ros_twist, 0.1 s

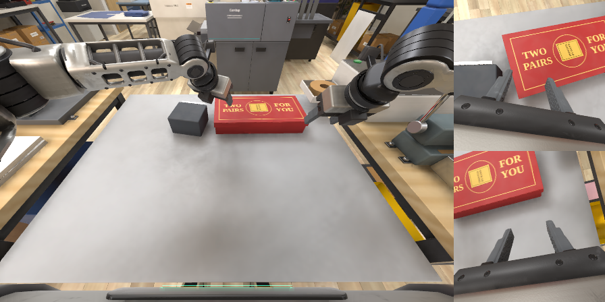R 445 -255 161, 50 0 -86, 0 -100 0, 60. L 578 22 141, 57 -24 -78, -43 -90 -4, 60. Base. Head 0 50. Camera 117 0 418, 64 0 -77, 0 -100 0

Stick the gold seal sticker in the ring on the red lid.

right_twist: {linear: {x: 0.000, y: 0.000, z: 0.000}, angular: {x: 0.00, y: 0.00, z: 0.00}}
right_gripper: {position: 0.060}
left_twist: {linear: {x: -0.122, y: 0.206, z: 0.020}, angular: {x: -0.01, y: 0.16, z: 0.42}}
left_gripper: {position: 0.060}
cmd_vel: {linear: {x: 0.000, y: 0.000}, angular: {z: 0.00}}
head: {pan: 0.00, tilt: 0.00}
